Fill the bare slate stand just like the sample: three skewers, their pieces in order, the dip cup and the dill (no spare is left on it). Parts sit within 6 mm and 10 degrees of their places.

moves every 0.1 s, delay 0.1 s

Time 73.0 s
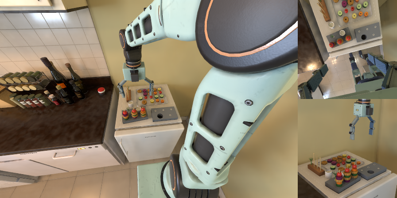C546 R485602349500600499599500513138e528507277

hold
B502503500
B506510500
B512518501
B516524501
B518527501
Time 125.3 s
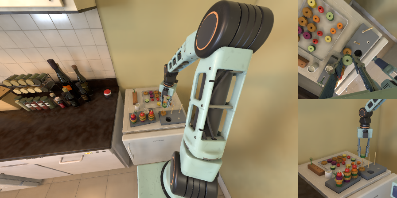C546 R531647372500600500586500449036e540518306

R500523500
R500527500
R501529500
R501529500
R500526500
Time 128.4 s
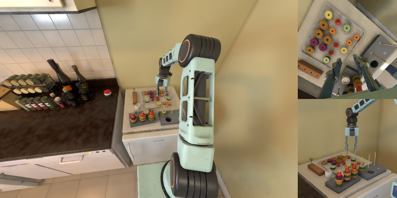C546 R525653407499600498585499447054e538539330

R493524545502501500500
R492524543
R493524540501501500500
R495522532
R496520524
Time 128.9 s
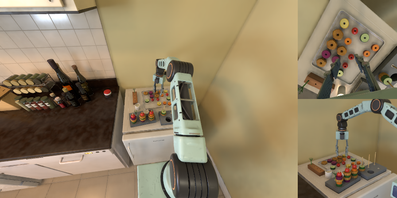C546 R522664426500600498584499446056e533566345

R498514516
R499510509
hold
R500502500
hold
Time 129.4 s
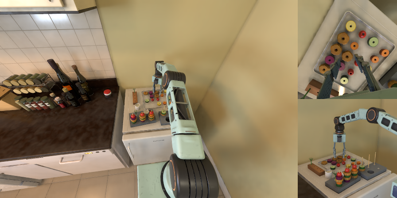C546 R521669431500600499584500446056e531575348

R500500500
hold
R500502501
R500506501
R499510500
R499513500
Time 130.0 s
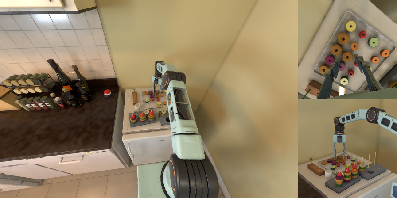C546 R521671431500600499584500446056e531576348

R500515500
R501516500
R500511500
R500506500
R500503500
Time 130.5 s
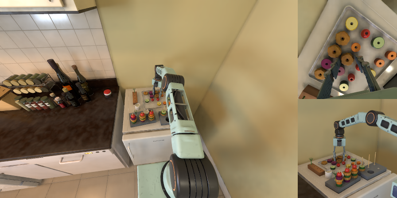C546 R521678431500600499584500446056e531580349

hold
hold
R500499500501501500484
hold
R500500500500500500500
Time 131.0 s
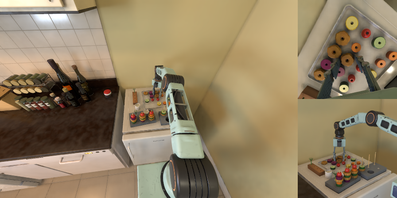C546 R521678431500600500584500445047e531579348

hold
hold
hold
R500501499500500500494
hold
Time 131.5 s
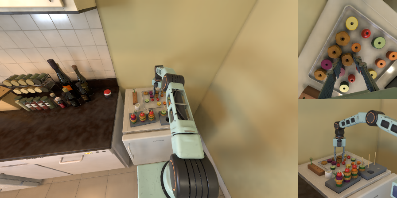C546 R521678431500600500584500445044e531579349

hold
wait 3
R500493500
R501484498
R503472491
R505466480499499500500
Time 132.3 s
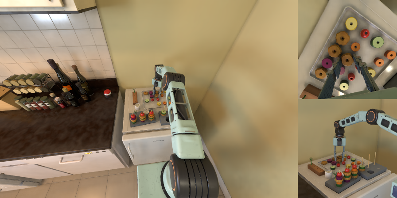C546 R522674430500600500584500445044e532571347

R507463470
R508466462499499500500
R509469457e513446469
R510471455499499500500
R511473453
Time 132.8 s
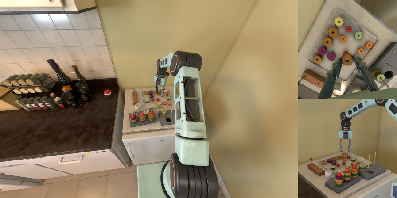C546 R526655411500600501585501447044e538541332

R511475453499499500500
R510477455498498500500
R510479457
R509483463
R507487471
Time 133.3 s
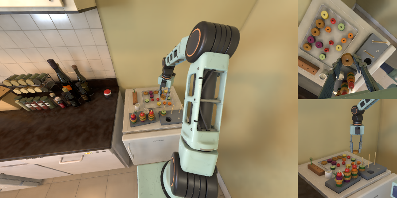C546 R532641385500600500586500449044e540522312

R504492481
R502496488
R502498495
R501499499
hold
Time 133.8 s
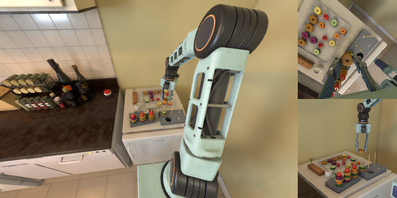C546 R534639379500600499586500449044e540519307

hold
R499500496
R498501491
R496503487
R496505485
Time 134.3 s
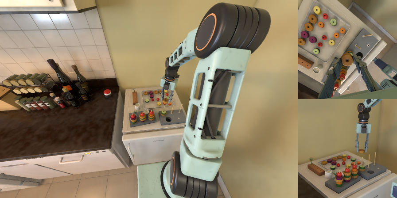C546 R533639376500600499586500449044e540517305

R497507488
R498508492
R499508496
R499509498500499500500
R500510500
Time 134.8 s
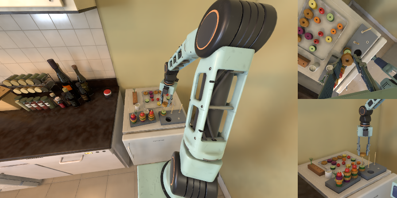C546 R532644371500600499586500449044e539517304

R500511501
R500515500
R500519500
R500522500
R500523500
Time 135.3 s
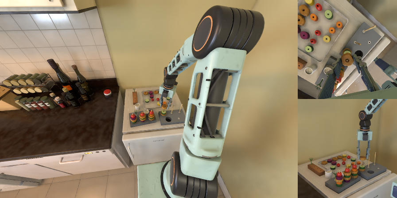C546 R532652372500600499586500450044e540520310

R500522501
R500521500e504509512
R500516500
R500511500
hold
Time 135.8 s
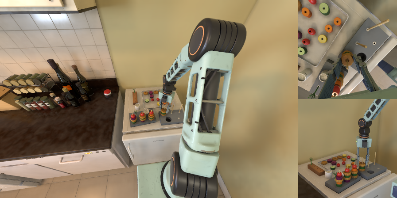C546 R531662372500600499586500450044e541525316

R500502500
hold
hold
R500501500500500500515
R500501500500500500511
hold
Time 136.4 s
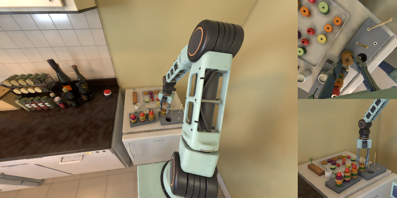C546 R531663371500600499586500450054e541525316

hold
hold
hold
R500493500
R500486501
R501482505
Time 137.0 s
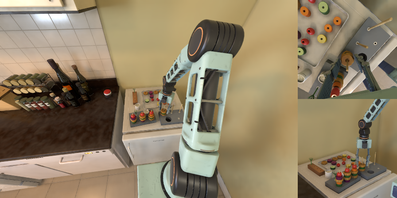C546 R531660372500600500586500450055e541524314

R501483511
R501488524500499500500
R501495536501498499500
R502501546501497499500
R502505549502497499483
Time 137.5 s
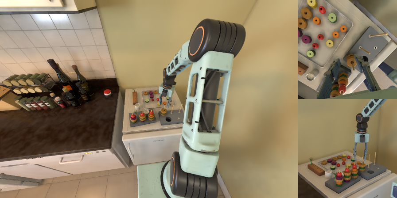C546 R532655384500600500587500451055e541528320

R503508551502497499500
R502509551503497499500
R502511550503496499500
R503512549503496499500
R503514548503497499500
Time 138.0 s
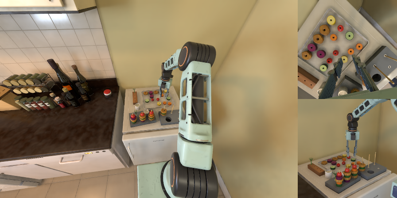C546 R533660412502600503590500457038e540547336

R502514544502498500500
R502513536502498500500
R502513527502498499500
R501511517502499499500
R500508509
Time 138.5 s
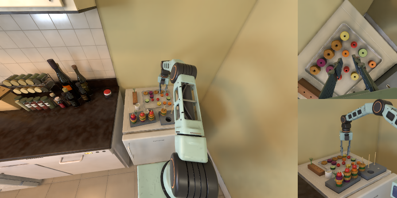C546 R534667431502600505592500460038e538568346

R500504504
hold
hold
hold
R500502500
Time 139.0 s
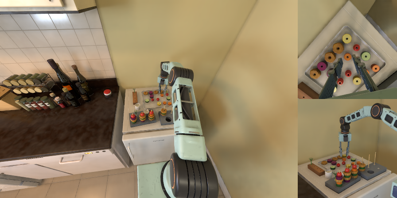C546 R534669433503600506592500460038e538569346

R500506500
R500510500
R500513500
R500515500
R500515500
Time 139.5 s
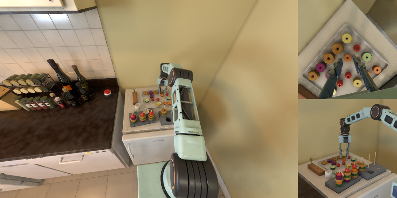C546 R534675433503600506592500460038e538572347

R500511500
R500506500
R500503500
hold
hold
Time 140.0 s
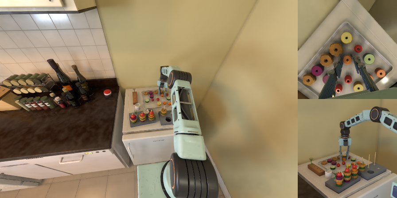C546 R534678433503600506592500460038e538574347

R500500500500500500487
hold
hold
hold
hold
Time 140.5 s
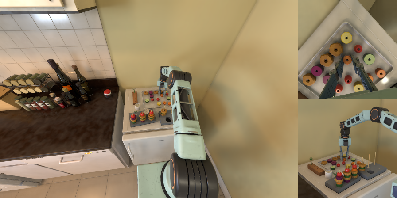C546 R534678433503600506592500460030e538574347

hold
R500500500500500500495
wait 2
R500492500
R500483497
R500475486e507468490
R499471474
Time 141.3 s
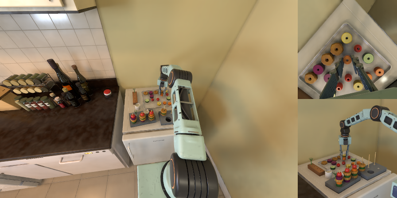C546 R534673432503600506592500460029e539567345

R498468463
R497469456
R498471453
R499472453
R498473452
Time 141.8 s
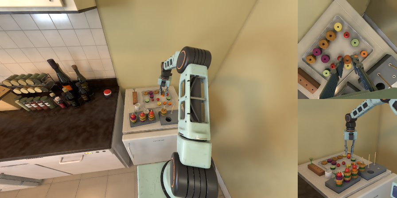C546 R533657410503600507592500461029e541537328

R498474451
R498476453
R498477455
R498481461
R498485470
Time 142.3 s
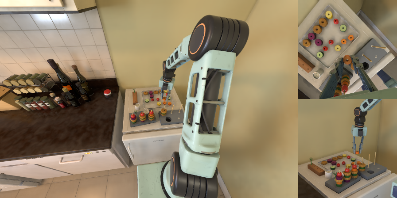C546 R532642383503600507592500461029e539519308

R499490480
R499494488
R499497494
R500499499
hold
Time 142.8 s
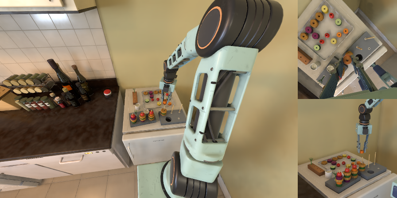C546 R532639376503600506592500461029e539515302

hold
R499500497
R499501494
R498503492
R498505491
